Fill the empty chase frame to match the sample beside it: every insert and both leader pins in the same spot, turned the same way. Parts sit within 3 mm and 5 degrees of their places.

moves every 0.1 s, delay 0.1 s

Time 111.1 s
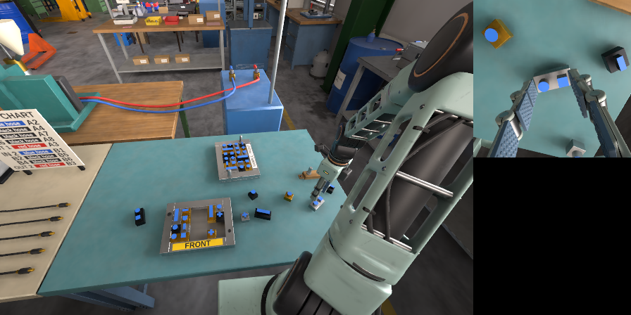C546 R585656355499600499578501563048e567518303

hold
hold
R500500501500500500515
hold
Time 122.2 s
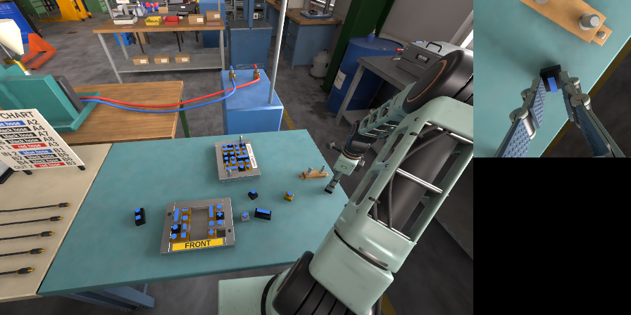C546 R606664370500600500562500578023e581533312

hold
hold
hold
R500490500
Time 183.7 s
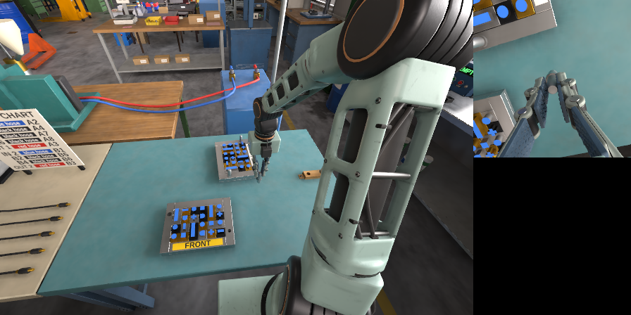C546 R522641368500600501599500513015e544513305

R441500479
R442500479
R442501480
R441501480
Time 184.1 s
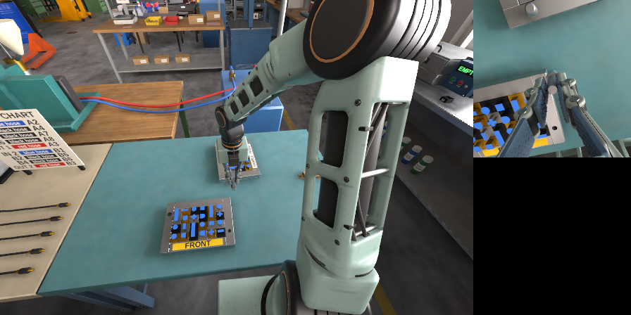C546 R497641358500600500599500513015e534512305

R441502479500500500500
R442502479
R441503479
R442503480e472512509
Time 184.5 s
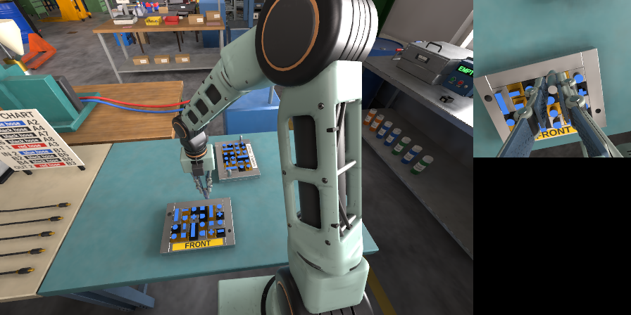C546 R471642349501600500599499513015e521515307

R443505480
R448506482
R459507486
R471508490
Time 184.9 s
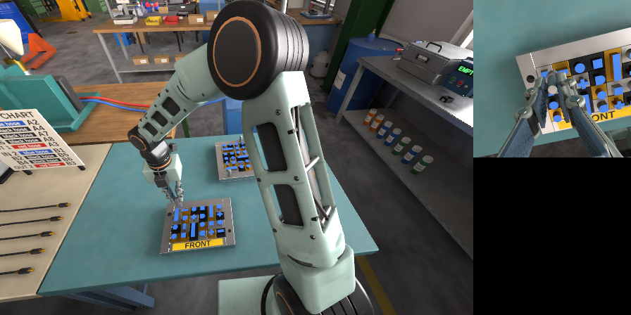C546 R447644340501600500599499513015e508520310

R486509495
R496509499
R500507500
R501504500
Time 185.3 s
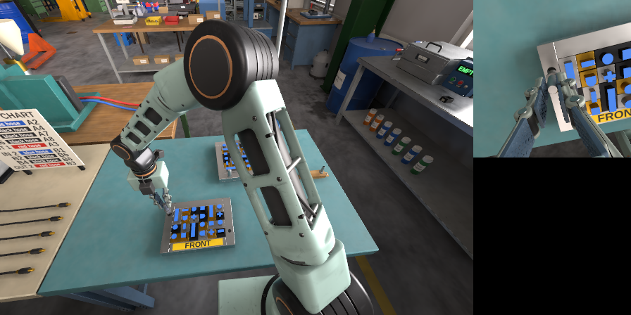C546 R439648338500600500599500513015e502524311

hold
R500500500
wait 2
R499501500
R498503500
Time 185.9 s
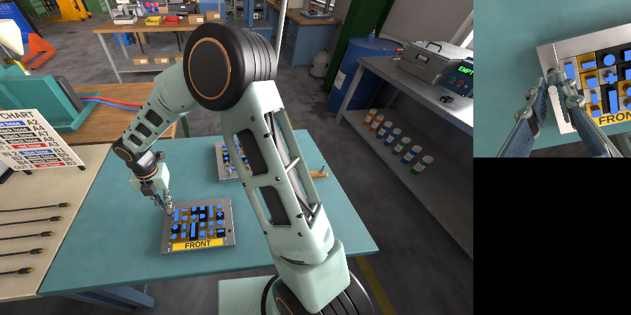C546 R439649338500600500599500513015e502524312

R499507500
R500510499
R500512499
R500512500
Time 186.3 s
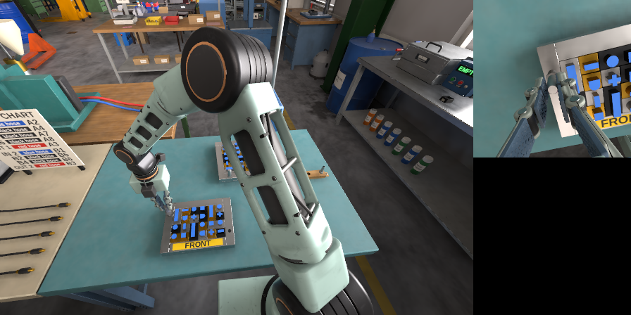C546 R438652338500600500599500513015e500526313

R500510500
R500506500
R500503500
hold
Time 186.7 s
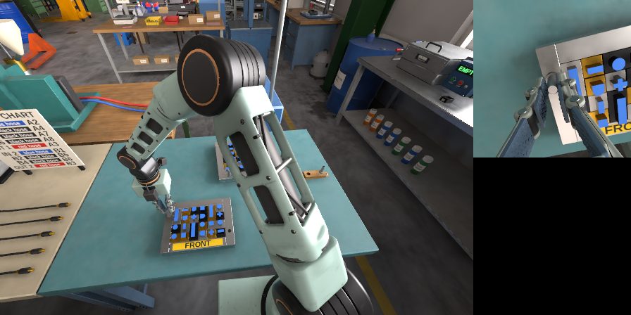C546 R438656338500600500599500513015e499528314

hold
R500502500500500500514
R500502500500500500511
hold
hold
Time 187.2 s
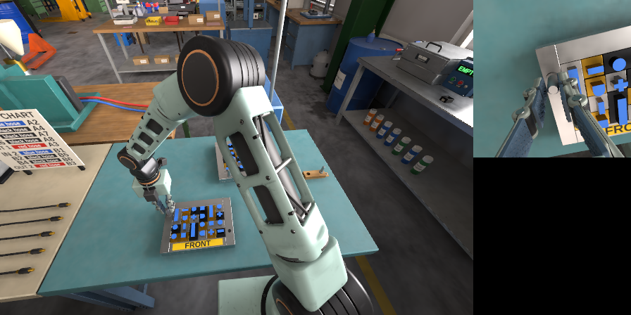C546 R438657338500600500599500514024e499528314

R500493500
R500481500
R509476503
R524481508
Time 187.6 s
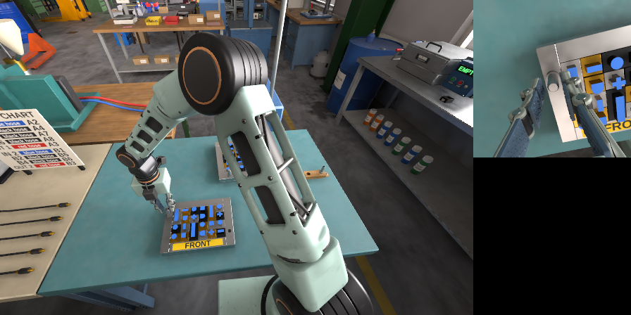C546 R438653337500600500599500513026e500526313

R540489514499500500500
R550492518498500500500e535489502
R556494520498500499500
R557495520498500499500
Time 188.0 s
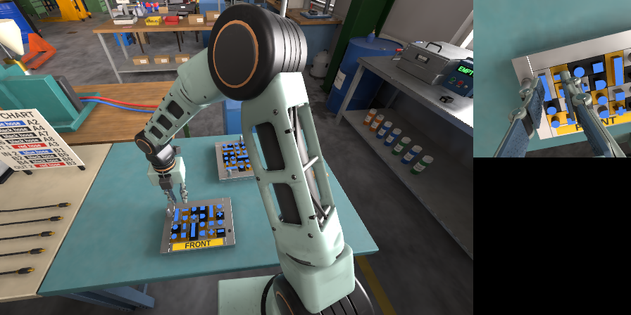C546 R454647343500600499599501513026e512520311

R556496520498500499500
R558496521498500499500
R557497520498500499500
R556497520
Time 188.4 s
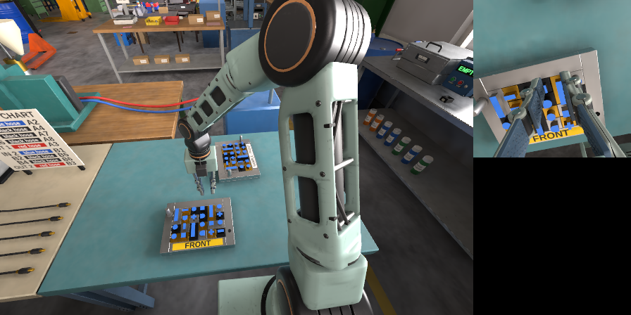C546 R479645352500600497599500514026e526516310

R556498520498500500500
R559498521e529501502
R560499521498500499500e528503503
R558499521e525504503
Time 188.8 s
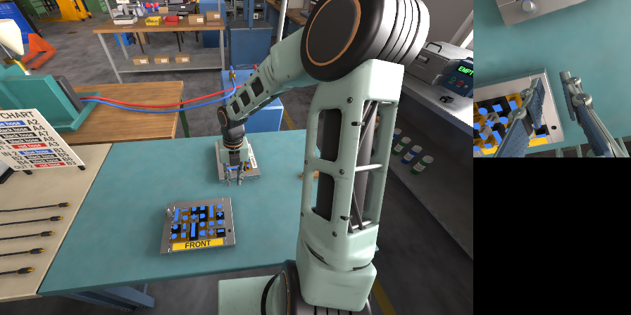C546 R504644361500600494599501514026e538515310

R556499521499500499500
R557499521499500499500
R559500521499500499500
R558500521499500499500
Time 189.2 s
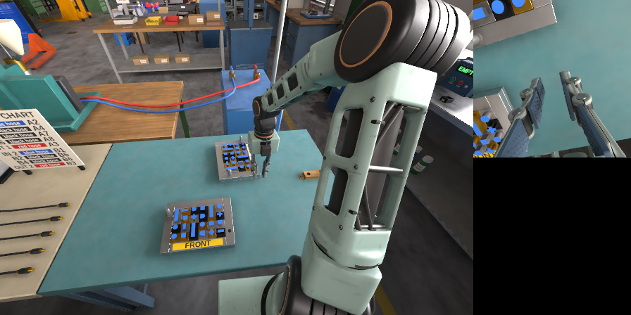C546 R529644370501600492599501514026e549518312

R557500520
R557500520499500499500
R557501520498500499500e526518510
R558502521
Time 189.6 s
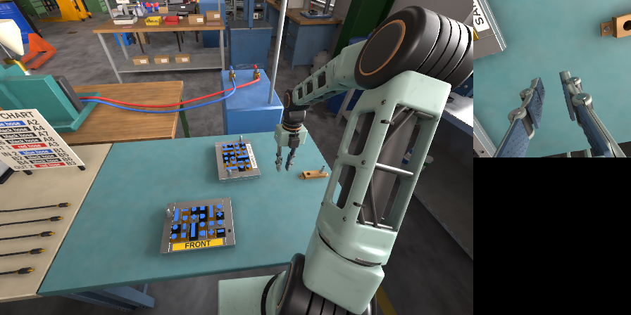C546 R554643379501600490599500514026e559523315

R558503521499500500500
R558502521
R556503520499501499500
R552505519
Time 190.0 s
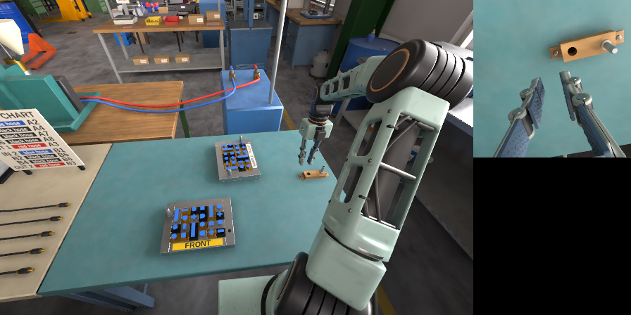C546 R580644388501599488599501514026e571533320

R544506517500500499500
R535507512
R521508507500500499500
R508509504
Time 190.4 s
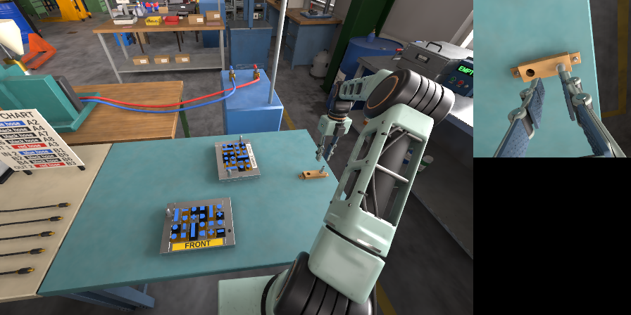C546 R599647395501599486599501513026e577545326

R501508501
hold
hold
hold
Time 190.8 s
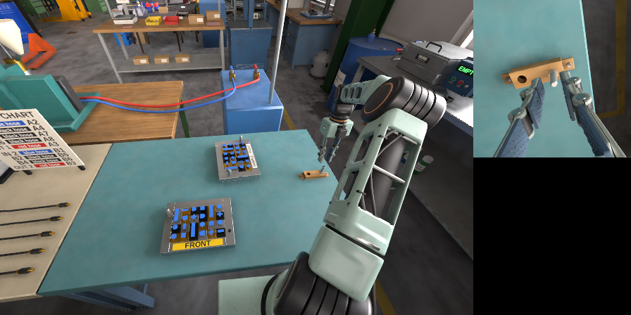C546 R602650396501599486599500513026e578548327

hold
R500508495500499500500
R500516491
R500521492
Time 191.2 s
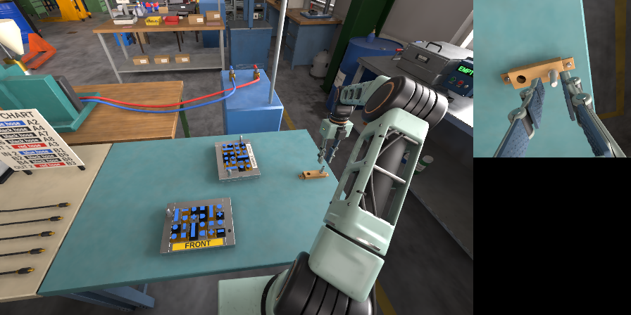C546 R602652394502599486599500514026e578547327

R500520496
R500513498
hold
hold
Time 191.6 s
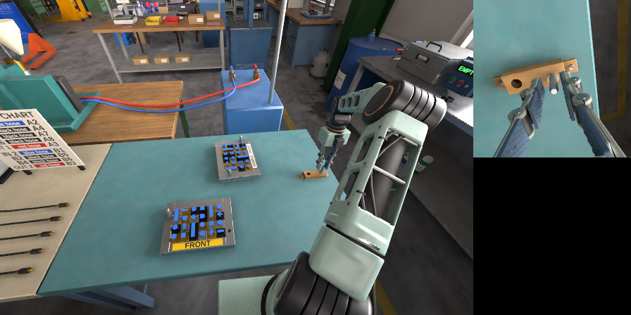C546 R602659393502599486599500514026e579549327

hold
R500500501500500500474
hold
hold
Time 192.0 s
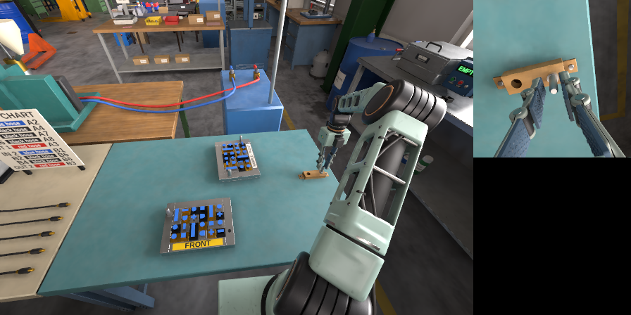C546 R602658393502599486599500514019e579549327

hold
hold
hold
R500497500
